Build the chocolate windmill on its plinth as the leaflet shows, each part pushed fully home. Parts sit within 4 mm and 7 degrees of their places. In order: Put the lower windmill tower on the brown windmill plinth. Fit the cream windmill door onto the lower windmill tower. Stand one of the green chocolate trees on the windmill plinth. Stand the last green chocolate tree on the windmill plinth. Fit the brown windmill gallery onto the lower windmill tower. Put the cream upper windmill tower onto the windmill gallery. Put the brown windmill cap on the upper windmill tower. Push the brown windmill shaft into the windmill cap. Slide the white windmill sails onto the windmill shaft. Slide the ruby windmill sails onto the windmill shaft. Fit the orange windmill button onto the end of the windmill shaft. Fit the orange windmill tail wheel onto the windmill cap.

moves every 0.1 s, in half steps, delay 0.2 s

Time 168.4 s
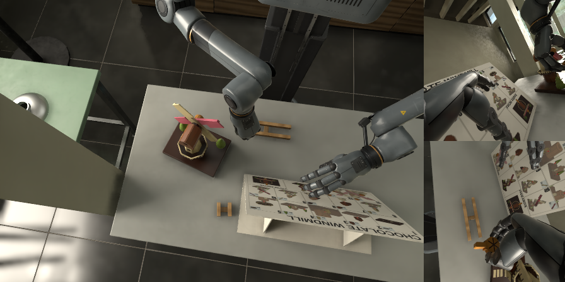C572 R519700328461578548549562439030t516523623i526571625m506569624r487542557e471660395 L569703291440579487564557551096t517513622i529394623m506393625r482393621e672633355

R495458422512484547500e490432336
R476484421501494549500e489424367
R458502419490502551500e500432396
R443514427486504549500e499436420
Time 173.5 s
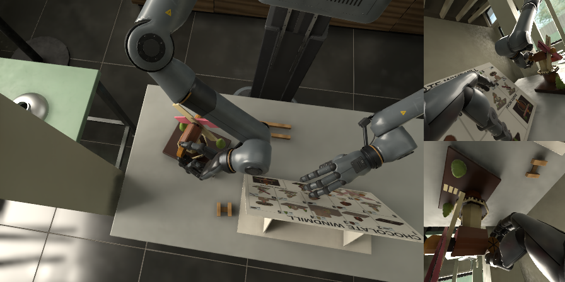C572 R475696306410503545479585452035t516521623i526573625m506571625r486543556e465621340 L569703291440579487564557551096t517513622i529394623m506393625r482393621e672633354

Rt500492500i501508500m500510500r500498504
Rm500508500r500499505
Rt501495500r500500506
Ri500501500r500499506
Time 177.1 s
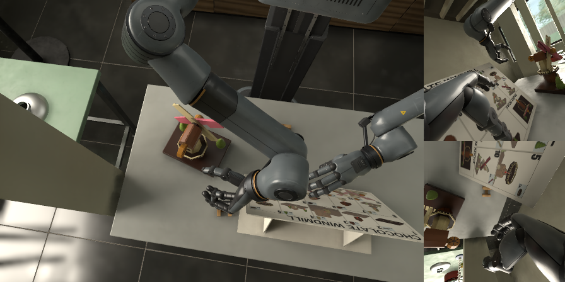C572 R494674280413532537505581441051t517513623i527580625m506580625r487540567e473597329 L569703291440579487564557551096t517513622i529394623m506393625r482393621e672633354

hold
hold
hold
hold
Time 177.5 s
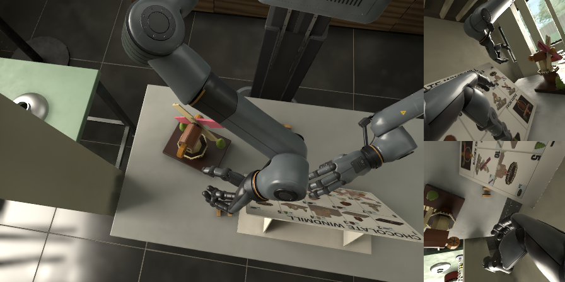C572 R494674280413532537505581441051t517513623i527580625m506580625r487540567e473597329 L569703291440579487564557551096t517513622i529394623m506393625r482393621e672633354

hold
hold
hold
hold
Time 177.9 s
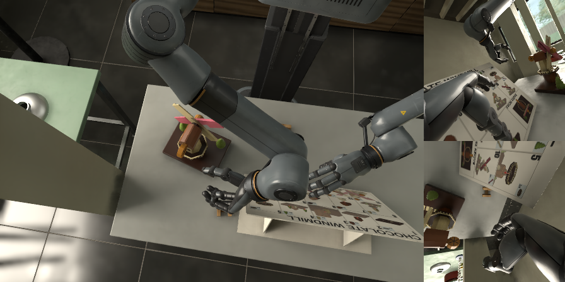C572 R494674280413532537505581441051t517513623i527580625m506580625r487540567e473597329 L569703291440579487564557551096t517513622i529394623m506393625r482393621e672633354

done
